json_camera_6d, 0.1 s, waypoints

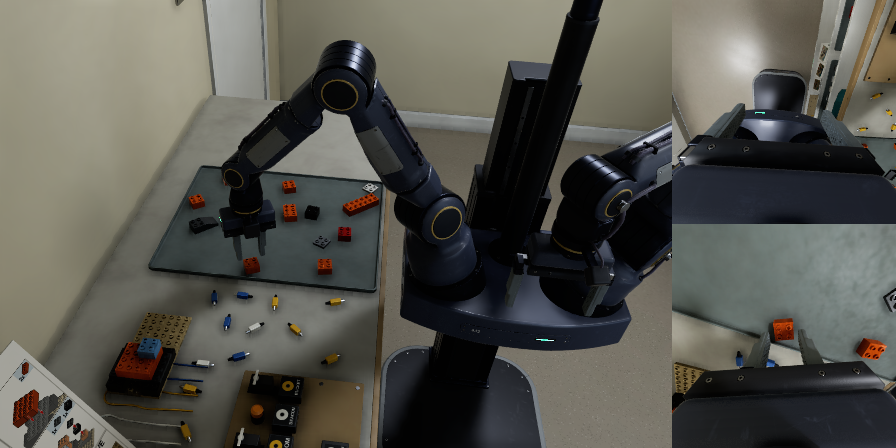R -191 62 1248, -4 77 64, 94 -19 29, 40. L 335 123 878, -4 77 64, -99 -11 7, 110. Base. Camera 906, 4 -77 -64
{"right": {"position": [-0.191, 0.062, 1.248], "rotation": [-0.343, -0.610, 0.714, 0.939, -0.194, 0.286], "gripper": 0.040}, "left": {"position": [0.335, 0.123, 0.878], "rotation": [-0.124, 0.631, -0.766, -0.992, -0.107, 0.073], "gripper": 0.110}, "base": [0.000, 0.000, 0.000]}

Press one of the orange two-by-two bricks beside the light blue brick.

{"right": {"position": [-0.192, 0.065, 1.251], "rotation": [-0.350, -0.606, 0.714, 0.936, -0.197, 0.291], "gripper": 0.040}, "left": {"position": [0.335, 0.123, 0.878], "rotation": [-0.124, 0.630, -0.766, -0.992, -0.107, 0.072], "gripper": 0.110}, "base": [0.000, 0.001, 0.000]}
